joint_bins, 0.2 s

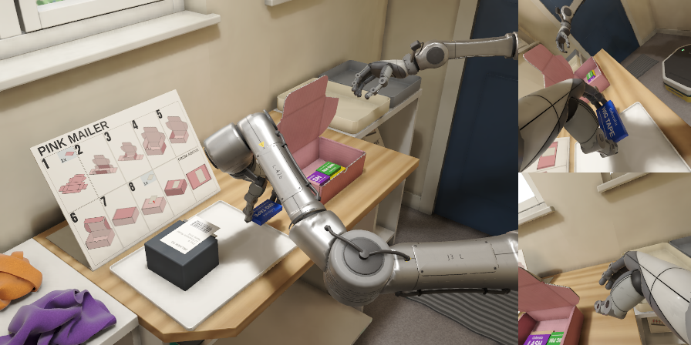R joints 90 85 -91 91 -64 22 -127, 722 -285 986, 27 74 -62, 94 -34 0, 32, tips 15 26 134, 25 75 135, 6 74 136, -11 75 131. L joints 71 58 -40 75 114 -92 -61, 699 292 903, 6 -2 -100, 10 99 -2, 75, tips 11 -4 134, 26 -95 135, 7 -95 135, -11 -47 60. Torso joints 516. Base. Camera 169 1100 1591, 48 -71 -52, -83 -56 0

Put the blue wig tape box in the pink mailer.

127 128 128 128 128 126 128 79 128 128 128 128 128 128 128 128 128 128 128 128 133 119 123 136 124 138 144 148 128 128 128 128 128 128 128 128 128 128 128 128 131 128 128 128
